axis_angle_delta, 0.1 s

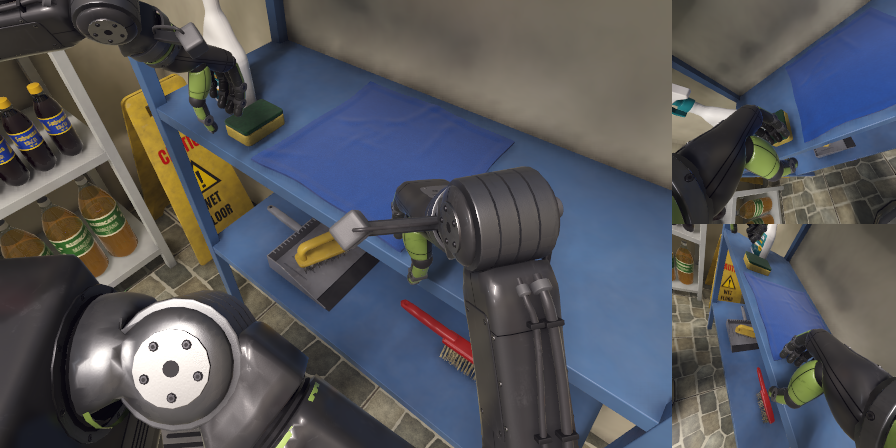R 192 -433 522, 8 5 -100, 100 4 8, 49, tips 15 15 124, 21 79 125, 4 78 125, -12 79 122, -27 81 109. L 447 -189 563, -1 1 -100, -82 58 1, 35, tips 15 -22 124, 21 -72 125, 4 -72 125, -12 -73 122, -27 -74 109. Camera -131 -346 938, 67 0 -74, -6 -100 -5

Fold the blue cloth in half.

right position: 1.8 -0.5 -0.2; rotation: -0.03 0.21 -0.98 9.2; gripper: 4.9; thumb: 0.0 -0.1 0.0; index: 0.0 0.0 0.0; middle: 0.0 0.0 0.0; ring: 0.0 0.0 0.0; little: 0.0 0.0 0.0
left position: 1.1 -1.1 -0.9; rotation: 0.02 0.00 -1.00 3.5; gripper: 3.5; thumb: 0.0 0.0 0.0; index: 0.0 0.1 0.0; middle: 0.0 0.1 0.0; ring: 0.0 0.0 0.0; little: 0.0 0.0 0.0
